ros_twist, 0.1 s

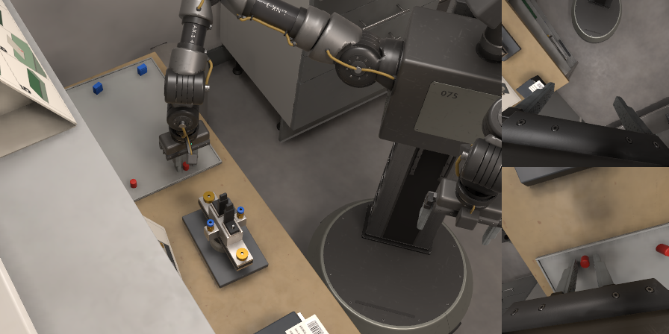R 247 -614 24, 0 0 -100, 68 -73 0, 30. L 457 -20 342, 0 0 -100, 0 100 0, 110. Base. Camera 1225 -267 1502, -56 -11 -82, -25 97 5

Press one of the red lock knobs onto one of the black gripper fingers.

right_twist: {linear: {x: 0.000, y: 0.000, z: 0.000}, angular: {x: 0.00, y: 0.00, z: 0.00}}
right_gripper: {position: 0.030}
left_twist: {linear: {x: 0.000, y: 0.000, z: 0.000}, angular: {x: 0.00, y: 0.00, z: 0.00}}
left_gripper: {position: 0.110}
cmd_vel: {linear: {x: 0.000, y: 0.000}, angular: {z: 0.00}}
